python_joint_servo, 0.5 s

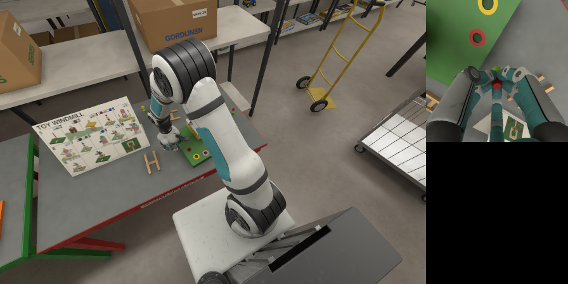R joints -14 38 110 -6 32 -56, 541 109 101, 0 -6 -100, 24 97 -6, 13, tips 0 -14 146, 14 -5 146, 8 12 147, -9 12 146, -14 -4 146. Torso joints 734. Base. Camera 6 156 888, 49 -26 -83, -46 -89 0
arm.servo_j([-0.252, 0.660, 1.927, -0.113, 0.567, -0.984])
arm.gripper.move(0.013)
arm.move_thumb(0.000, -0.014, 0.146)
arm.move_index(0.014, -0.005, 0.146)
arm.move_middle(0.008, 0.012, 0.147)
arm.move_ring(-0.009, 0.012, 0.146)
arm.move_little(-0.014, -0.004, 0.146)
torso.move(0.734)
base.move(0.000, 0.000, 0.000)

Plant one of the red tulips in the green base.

arm.servo_j([-0.221, 0.660, 2.006, -0.424, 0.558, -0.950])
arm.gripper.move(0.000)
arm.move_thumb(0.000, -0.006, 0.142)
arm.move_index(0.002, -0.001, 0.140)
arm.move_middle(0.001, 0.001, 0.139)
arm.move_ring(-0.001, 0.002, 0.140)
arm.move_little(-0.002, -0.001, 0.139)
